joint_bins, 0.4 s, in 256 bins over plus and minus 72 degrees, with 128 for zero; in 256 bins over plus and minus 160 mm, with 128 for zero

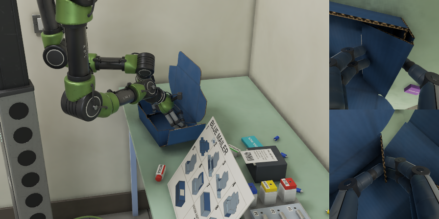R joints -30 -9 89 -27 -32 163, 498 -103 58, 47 -41 -78, -65 -76 0, 0, tips 0 -6 144, 12 7 146, -12 8 145. L joints -29 -1 90 -37 -97 -57, 453 97 62, 23 -7 -97, -1 100 -7, 48, tips 0 30 145, 12 -38 146, -12 -32 144. Torso joints 759. Base. Camera -296 -1551 1043, 39 79 -48, 90 -44 0

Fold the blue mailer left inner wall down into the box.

128 128 128 128 128 128 0 128 128 128 128 128 128 128 128 128 128 126 128 125 137 125 68 128 128 128 128 128 128 128 128 128 128 128 128 128
